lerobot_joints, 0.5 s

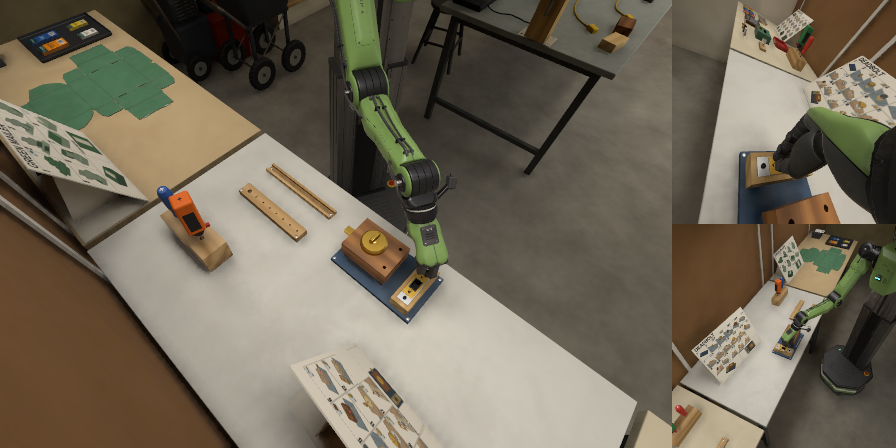R joints 32 1 62 -57 4, 668 -166 93, 1 3 -100, 100 -7 1, 0, tips 14 39 124, 23 48 125, 7 54 126, -10 41 63. Torso joints 874. Base. Camera 928 -480 806, -51 18 -84, 32 95 1
{"j1.pos": 32.1, "j2.pos": 1.1, "j3.pos": 62.3, "j4.pos": -56.8, "j5.pos": 4.5, "grip.pos": 0, "thumb_x.pos": 14.3, "thumb_y.pos": 39.0, "thumb_z.pos": 124.4, "index_x.pos": 23.3, "index_y.pos": 48.4, "index_z.pos": 125.1, "middle_x.pos": 6.7, "middle_y.pos": 53.6, "middle_z.pos": 126.1, "ring_x.pos": -9.7, "ring_y.pos": 41.2, "ring_z.pos": 62.7, "t1.pos": 874.2, "forward.pos": 0.0, "left.pos": 0.0, "turn_left.pos": 0.0}

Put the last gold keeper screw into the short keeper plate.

{"j1.pos": 33.2, "j2.pos": 1.5, "j3.pos": 57.1, "j4.pos": -52.5, "j5.pos": 5.0, "grip.pos": 0, "thumb_x.pos": 14.6, "thumb_y.pos": 42.1, "thumb_z.pos": 123.5, "index_x.pos": 22.9, "index_y.pos": 47.8, "index_z.pos": 124.9, "middle_x.pos": 6.5, "middle_y.pos": 50.3, "middle_z.pos": 124.6, "ring_x.pos": -9.7, "ring_y.pos": 40.7, "ring_z.pos": 62.1, "t1.pos": 874.2, "forward.pos": 0.0, "left.pos": 0.0, "turn_left.pos": 0.0}
